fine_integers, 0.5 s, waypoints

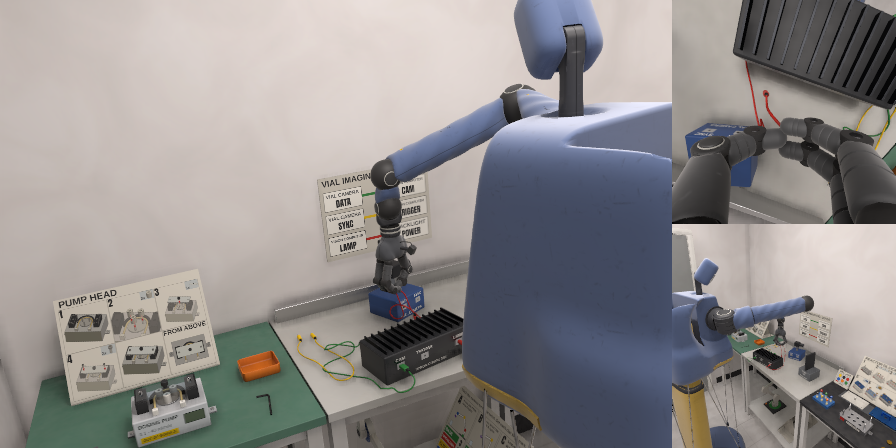R 747 -156 158, 0 0 -100, -17 99 0, 0, tips 0 -8 159, 15 5 160, -15 5 161. Base. Camera -505 833 860, 81 -52 -29, -56 -82 -11
74683,-15580,15758,-2607,31307,-12,0,0,-822,15906,1517,498,16036,-1517,466,16050,0,0,0

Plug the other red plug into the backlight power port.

74506,-15623,15948,-2604,31309,-27,0,0,72,15356,1517,-273,15592,-1517,-277,15604,-2,-4,-3
